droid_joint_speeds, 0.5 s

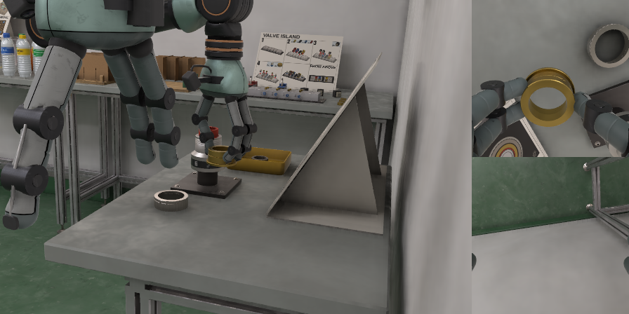R joints 27 0 87 0 -114 -90, 545 -238 1063, 0 0 -100, 0 100 0, 126, tips 0 -75 146, 12 74 147, -12 74 147. L joints 3 -5 101 -5 -103 -21, 435 210 964, 1 0 -100, -94 35 -1, 36, tips 0 26 145, 12 -27 146, -12 -27 147. Torso joints 921. Base. Camera 761 -515 1170, -37 89 -27, 92 39 4

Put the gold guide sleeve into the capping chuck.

[0.00, 0.00, 0.00, 0.00, 0.00, 0.00, 0.00, 0.000, 0.000, 0.000, 0.000, 0.000, 0.000, 0.000, 0.000, 0.000, -0.18, 0.44, 0.43, 0.47, -0.24, 0.82, 0.83, 0.000, 0.000, 0.000, 0.000, 0.000, 0.000, 0.000, 0.000, 0.000, 0.000, 0.000, 0.000, 0.000]
